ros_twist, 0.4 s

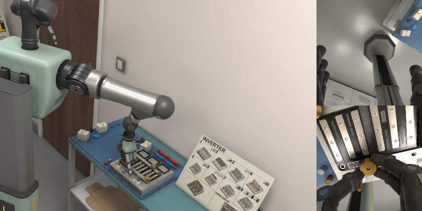R 257 -400 87, -1 0 -100, -57 -82 1, 11, tips 0 -16 144, 23 11 146, 0 13 146, -23 85 142. L 438 209 547, 0 0 -100, 0 -100 0, 126, tips 0 76 145, 23 -74 147, 0 -74 147, -23 -74 147. Base. Camera -1084 -878 1239, 84 22 -49, 33 -93 14

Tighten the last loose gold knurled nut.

right_twist: {linear: {x: 0.005, y: 0.004, z: -0.001}, angular: {x: -0.01, y: 0.01, z: -0.75}}
right_gripper: {position: 0.000}
right_thumb: {thumb_x: 0.000, thumb_y: 0.006, thumb_z: -0.005}
right_index: {index_x: 0.000, index_y: -0.004, index_z: -0.003}
right_middle: {middle_x: 0.000, middle_y: -0.005, middle_z: -0.002}
right_ring: {ring_x: 0.000, ring_y: -0.003, ring_z: 0.002}
left_twist: {linear: {x: 0.000, y: 0.000, z: 0.000}, angular: {x: 0.00, y: 0.00, z: 0.00}}
left_gripper: {position: 0.126}
left_thumb: {thumb_x: 0.000, thumb_y: 0.000, thumb_z: 0.000}
left_index: {index_x: 0.000, index_y: 0.000, index_z: 0.000}
left_middle: {middle_x: 0.000, middle_y: 0.000, middle_z: 0.000}
left_ring: {ring_x: 0.000, ring_y: 0.000, ring_z: 0.000}
cmd_vel: {linear: {x: 0.000, y: 0.000}, angular: {z: 0.000}}
